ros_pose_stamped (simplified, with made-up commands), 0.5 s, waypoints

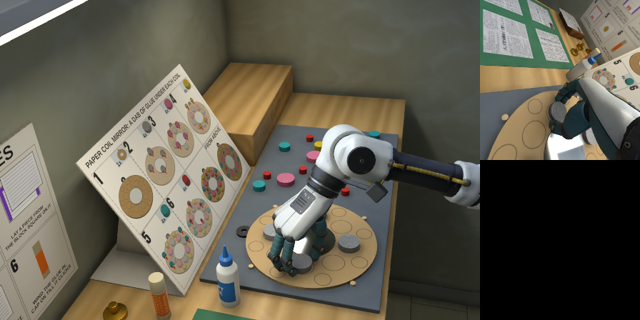R 453 -211 30, 0 0 -100, 83 56 0, 41, tips 14 17 124, 24 72 125, 6 75 125, -10 43 56, -23 42 51. Base. Camera 465 486 684, 10 -84 -53, -99 -8 -7
pose: {position: {x: 0.4533, y: -0.2105, z: 0.0299}, orientation: {x: -0.469, y: -0.883, z: -0.002, w: 0.001}}
gripper: {position: 0.0414}
thumb: {thumb_x: 0.0144, thumb_y: 0.0172, thumb_z: 0.1236}
index: {index_x: 0.0239, index_y: 0.0721, index_z: 0.1249}
middle: {middle_x: 0.0064, middle_y: 0.0752, middle_z: 0.1246}
ring: {ring_x: -0.0102, ring_y: 0.0432, ring_z: 0.0562}
little: {little_x: -0.0226, little_y: 0.0415, little_z: 0.0513}
base: {forward: 0.0000, left: 0.0000, turn_left: 0.000}

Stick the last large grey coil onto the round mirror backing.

pose: {position: {x: 0.4721, y: -0.2445, z: 0.0553}, orientation: {x: -0.420, y: -0.907, z: 0.000, w: 0.000}}
gripper: {position: 0.0543}
thumb: {thumb_x: 0.0153, thumb_y: 0.0116, thumb_z: 0.1243}
index: {index_x: 0.0240, index_y: 0.0817, index_z: 0.1256}
middle: {middle_x: 0.0065, middle_y: 0.0815, middle_z: 0.1255}
ring: {ring_x: -0.0103, ring_y: 0.0417, ring_z: 0.0602}
little: {little_x: -0.0216, little_y: 0.0395, little_z: 0.0544}
base: {forward: 0.0000, left: 0.0001, turn_left: 0.000}
